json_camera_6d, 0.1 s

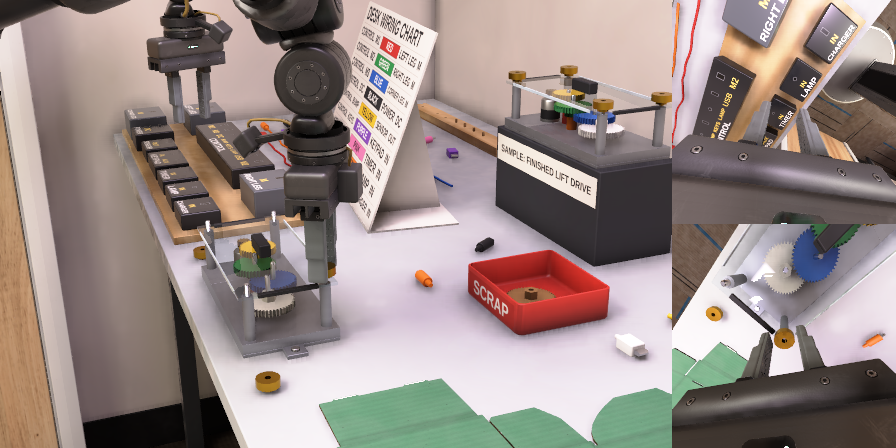R -15 44 982, 4 94 34, 22 -34 91, 33. L -229 -177 1417, 4 94 34, -81 23 -55, 35. Base. Camera 1272, -3 -94 -35
{"right": {"position": [-0.015, 0.044, 0.982], "rotation": [-0.976, -0.041, 0.215, 0.216, -0.344, 0.914], "gripper": 0.033}, "left": {"position": [-0.229, -0.177, 1.417], "rotation": [0.592, 0.258, -0.763, -0.805, 0.231, -0.546], "gripper": 0.035}, "base": [0.000, 0.000, 0.000]}

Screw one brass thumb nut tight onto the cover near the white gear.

{"right": {"position": [-0.015, 0.043, 0.981], "rotation": [-0.963, 0.126, -0.239, -0.268, -0.324, 0.907], "gripper": 0.033}, "left": {"position": [-0.229, -0.177, 1.417], "rotation": [0.592, 0.258, -0.763, -0.805, 0.231, -0.546], "gripper": 0.035}, "base": [0.000, 0.000, 0.000]}
